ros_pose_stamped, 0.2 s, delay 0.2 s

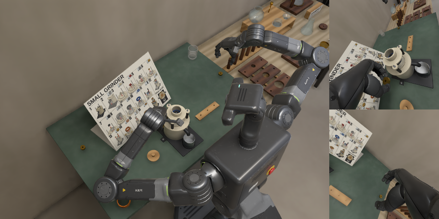R 409 -319 1091, 0 0 -100, 100 8 0, 60, tips 15 9 125, 24 84 126, 6 84 126, -10 41 66, -21 39 60. L 375 104 986, 0 0 -100, -66 75 0, 17, tips 15 -30 124, 23 -63 125, 6 -61 125, -10 -43 56, -22 -42 51. Base. Camera -160 529 2078, 44 -37 -82, -65 -76 -1
right_pose: {position: {x: 0.4086, y: -0.3192, z: 1.0914}, orientation: {x: 0.678, y: 0.735, z: 0.000, w: 0.001}}
right_gripper: {position: 0.0602}
right_thumb: {thumb_x: 0.0150, thumb_y: 0.0088, thumb_z: 0.1248}
right_index: {index_x: 0.0236, index_y: 0.0840, index_z: 0.1257}
right_middle: {middle_x: 0.0062, middle_y: 0.0840, middle_z: 0.1257}
right_ring: {ring_x: -0.0097, ring_y: 0.0405, ring_z: 0.0662}
right_little: {little_x: -0.0211, little_y: 0.0388, little_z: 0.0598}
left_pose: {position: {x: 0.3751, y: 0.1037, z: 0.9859}, orientation: {x: -0.352, y: 0.936, z: 0.002, w: 0.001}}
left_gripper: {position: 0.0167}
left_thumb: {thumb_x: 0.0153, thumb_y: -0.0303, thumb_z: 0.1242}
left_index: {index_x: 0.0233, index_y: -0.0626, index_z: 0.1249}
left_middle: {middle_x: 0.0055, middle_y: -0.0614, middle_z: 0.1250}
left_ring: {ring_x: -0.0096, ring_y: -0.0427, ring_z: 0.0559}
left_little: {little_x: -0.0219, little_y: -0.0418, little_z: 0.0506}
base: {forward: 0.0000, left: 0.0000, turn_left: 0.000}

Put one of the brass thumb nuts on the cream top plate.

right_pose: {position: {x: 0.4089, y: -0.3200, z: 1.0910}, orientation: {x: 0.678, y: 0.735, z: 0.001, w: 0.001}}
right_gripper: {position: 0.0609}
right_thumb: {thumb_x: 0.0151, thumb_y: 0.0089, thumb_z: 0.1248}
right_index: {index_x: 0.0236, index_y: 0.0842, index_z: 0.1257}
right_middle: {middle_x: 0.0061, middle_y: 0.0841, middle_z: 0.1257}
right_ring: {ring_x: -0.0097, ring_y: 0.0406, ring_z: 0.0655}
right_little: {little_x: -0.0209, little_y: 0.0387, little_z: 0.0598}
left_pose: {position: {x: 0.3753, y: 0.0086, z: 1.0260}, orientation: {x: -0.493, y: 0.870, z: -0.001, w: 0.002}}
left_gripper: {position: 0.0016}
left_thumb: {thumb_x: 0.0153, thumb_y: -0.0413, thumb_z: 0.1212}
left_index: {index_x: 0.0223, index_y: -0.0576, index_z: 0.1239}
left_middle: {middle_x: 0.0055, middle_y: -0.0550, middle_z: 0.1224}
left_ring: {ring_x: -0.0097, ring_y: -0.0430, ring_z: 0.0559}
left_little: {little_x: -0.0215, little_y: -0.0418, little_z: 0.0505}
base: {forward: 0.0001, left: 0.0001, turn_left: 0.000}
